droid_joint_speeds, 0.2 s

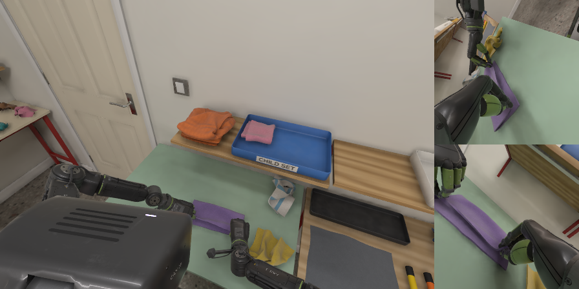R joints 45 35 -94 107 -23 -58 92, 466 -43 34, 42 13 -90, 85 28 44, 0, tips 15 39 125, 25 49 125, 4 50 127, -12 47 121, -28 49 110. L joints 78 53 -119 103 94 -16 -60, 435 171 30, 34 0 -94, 2 100 1, 0, tips 9 -52 122, 18 -43 123, 4 -56 128, -12 -46 120, -28 -49 109. Torso joints 447. Base. Camera 28 -136 923, 69 28 -67, 37 -93 0

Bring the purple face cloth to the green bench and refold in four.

[0.00, 0.04, 0.01, 0.08, 0.02, -0.03, -0.03, 1.00, -0.003, -0.041, 0.017, 0.004, 0.028, 0.011, 0.000, 0.034, 0.007, -0.005, 0.024, 0.006, -0.006, 0.023, 0.000, 0.01, 0.02, 0.00, 0.02, 0.00, -0.01, 0.00, 0.99, -0.006, 0.044, 0.017, 0.002, -0.031, 0.013, -0.005, -0.029, 0.007, 0.000, -0.025, 0.005, -0.006, -0.024, 0.005, 0.000, 0.000, 0.000, 0.00]
